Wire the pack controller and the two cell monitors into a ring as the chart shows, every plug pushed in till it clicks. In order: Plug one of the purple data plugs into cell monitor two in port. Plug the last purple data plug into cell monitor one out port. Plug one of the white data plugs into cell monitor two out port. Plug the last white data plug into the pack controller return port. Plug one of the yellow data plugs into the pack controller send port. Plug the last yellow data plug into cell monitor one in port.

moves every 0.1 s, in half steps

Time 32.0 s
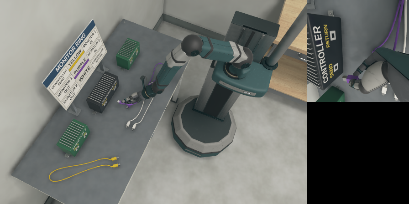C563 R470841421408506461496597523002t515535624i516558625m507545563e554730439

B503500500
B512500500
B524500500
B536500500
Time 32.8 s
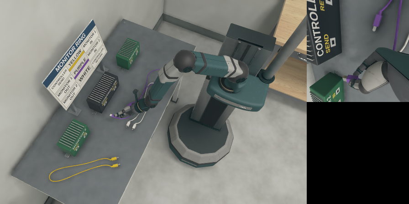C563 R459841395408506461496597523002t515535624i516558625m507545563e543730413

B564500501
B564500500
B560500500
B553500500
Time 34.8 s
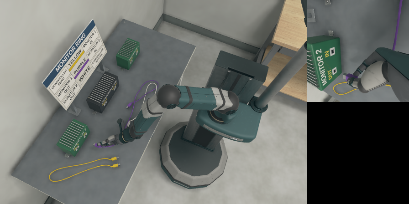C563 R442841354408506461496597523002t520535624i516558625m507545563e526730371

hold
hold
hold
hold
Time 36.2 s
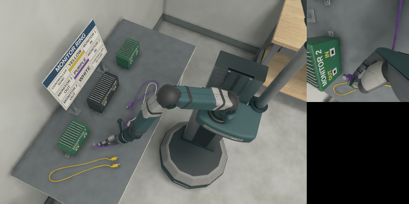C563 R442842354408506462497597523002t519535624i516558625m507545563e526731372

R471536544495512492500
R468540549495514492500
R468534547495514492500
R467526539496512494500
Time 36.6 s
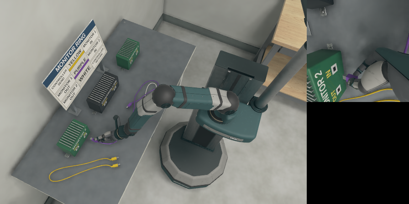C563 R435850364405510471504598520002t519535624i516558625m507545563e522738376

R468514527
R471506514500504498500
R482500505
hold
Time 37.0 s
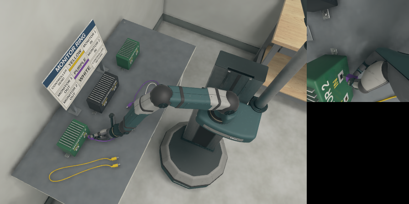C563 R428853369404511475507598518002t519535624i516558625m507545563e520742378

hold
R498498502
R494500502
R494500500
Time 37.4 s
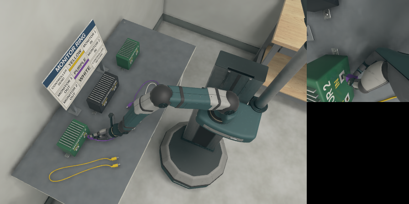C563 R427853369404512475507598518002t519535624i516558625m507545563e520742378

R494500498
hold
R496500500
hold
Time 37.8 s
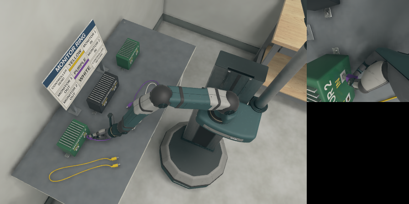C563 R426853369404512475507598518002t519535624i516558625m507545563e520742378

R496498502
R496498502
R498500504
R498500504
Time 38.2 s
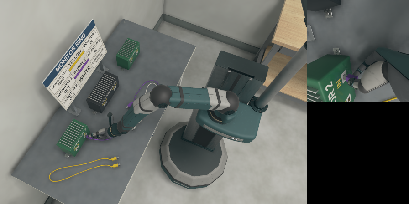C563 R426852369404512476507598518002t519535624i516558625m507545563e520742378

hold
R496500502
R494500502
hold
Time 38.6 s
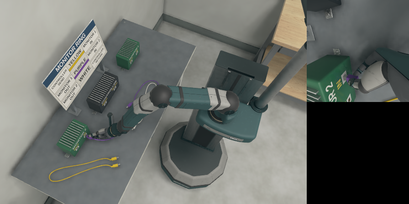C563 R426853370404512476507598519002t518535624i516558625m507545563e519743379

R494498502
hold
hold
Rt498503499i501497499m500499511
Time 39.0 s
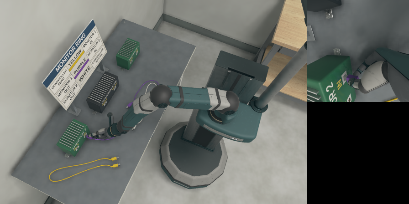C563 R426853370404512476507598519002t518535624i516558625m507545563e519743379

Rt499515495i503486495m500499509
R496500502t501526489i505475488m500499505
Rt502529487i506470485m500500497
R494500502500500500500m500500497
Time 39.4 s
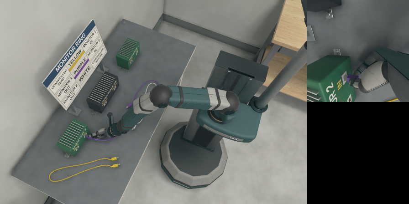C563 R426853370404512476507598519000t517537623i516559625m507544569e519743379

R490498503m500500497
R488496505m500500497
R486494505500502500500
R482494505
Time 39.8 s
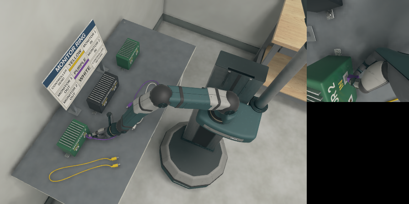C563 R425852371404512476508598518000t517537623i516559625m507544566e519743379

R480494506m500501497
R480492506
R479492508
R477492508
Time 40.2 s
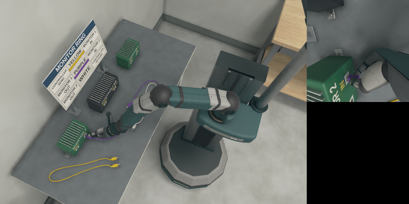C563 R424852371404513477509598519000t516538623i516560625m507545563e519743379

R475492508
R471492508498502504500
R471492508
R475492508
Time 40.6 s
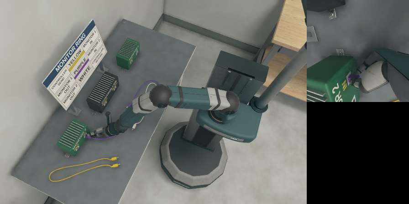C563 R423852371403512477508598518000t515538623i515560625m507545563e519744379

R479492508
hold
R479492508500500502500
hold
hold
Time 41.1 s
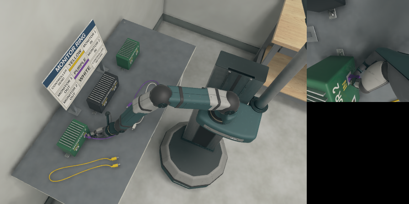C563 R423852371403513477509598518000t515538623i515560625m507545563e519744380

R486496505t503524489i505472487
R496498502t502519492i504477490
R502500500t502516494i504480492
R504500500500498502500t501513495i501482493
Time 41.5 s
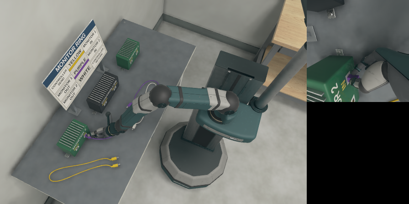C563 R423852371403512477508598518000t515539622i523556625m507545563e519743379

R506502498t501510497i495489496
R507502493t502509497
R507500491t502509497i499490496
Ri500491497
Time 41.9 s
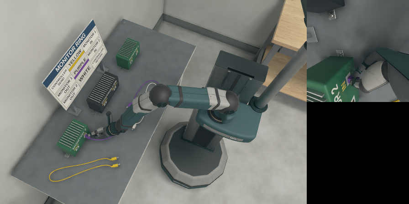C563 R424852372403511477507598518000t514538623i517556625m507545563e519743380

Rt502510497
Rt502509497i501492497
Rt501509497
R503502494
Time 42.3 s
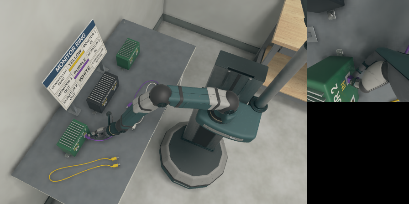C563 R424852371403511477507598518000t515538623i517556625m507545563e519743379

Rt500505499i500495499
Rt500501500i500499500
Rt500498500i500502500
R502500496t500497500i499505500
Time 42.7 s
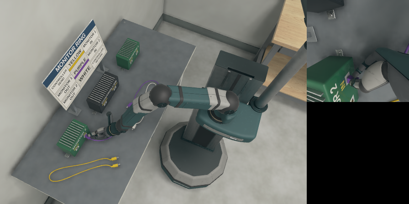C563 R424852371403511477507598518000t515536624i517556625m507545563e519743379

Rt500492500i499510500m500500502
Rt500490500i498513501
Ri498514501m500499507
Ri499507500m500500506
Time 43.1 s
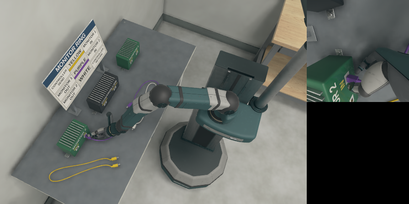C563 R424852371403511476507598518014t515527624i515568625m507544566e519743379

Ri499500500m499500506
Ri500497500m499500505
R504500504t500500501m500500502
R513498517500502496500m500500502
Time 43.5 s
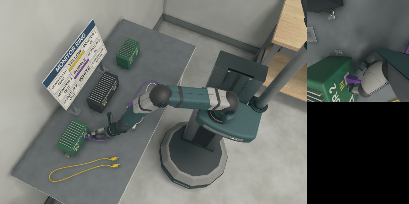C563 R425852372403512477508598518016t515526624i515569625m506544572e519743379

R524494528502502494500m500500502
R535488531507498491500
R543482531517490489500
R546474524527478488500
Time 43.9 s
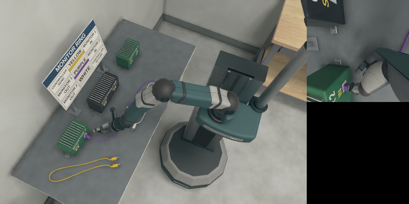C563 R433850378406521474513595528015t515526625i515568625m506544574e522736382

R543468517533468489500
R535466507538460495500
R528468498540454499500
R525468492540454499500
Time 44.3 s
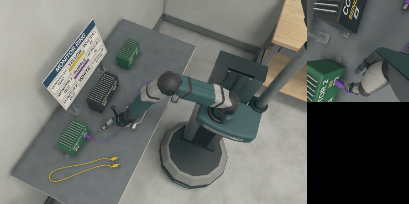C563 R441843378418535454503582557015t515526625i515568625m506544574e527726385

R521472492534458499500
R517478493528466500500
R512484495520476500500
R506492498510488499500
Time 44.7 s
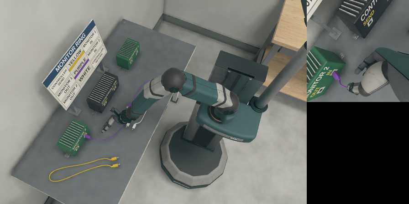C563 R445839377429544445489571570015t515526625i515568625m506544574e531721385

R502498498
hold
hold
hold
R494506496490510503500
